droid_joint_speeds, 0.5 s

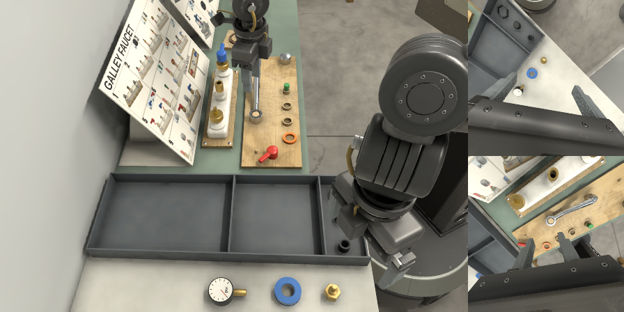R joints 111 27 -119 100 -68 15 29, 539 -225 166, 0 0 -100, -73 -68 0, 46. L joints 111 24 -110 78 -84 21 141, 602 250 239, 0 0 -100, 0 100 0, 110. Torso joints 778. Camera 838 406 761, -22 -58 -78, -90 42 -7

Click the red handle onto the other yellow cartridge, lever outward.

[-0.09, -0.29, -0.04, -0.10, 0.13, -0.04, -0.51, 0.58, -0.01, 0.00, 0.00, 0.01, 0.01, -0.01, 0.01, 0.00, 0.007]
